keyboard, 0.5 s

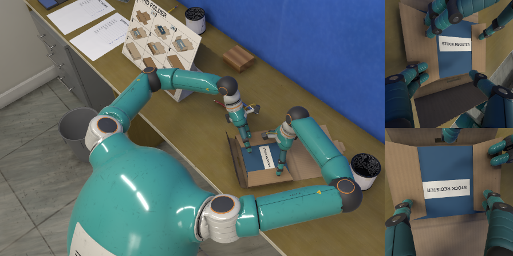R 213 1256 811, -22 97 7, -12 -10 99, 126, tips 0 -80 143, 12 73 147, -12 74 146. L 120 1236 849, 30 87 -40, 2 -42 -91, 79, tips 0 48 146, 12 -48 147, -12 -48 147. Base. Camera 1302, -5 80 60, 100 7 0

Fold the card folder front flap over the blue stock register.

R> a1 w4 x6 thumb 0 3 2
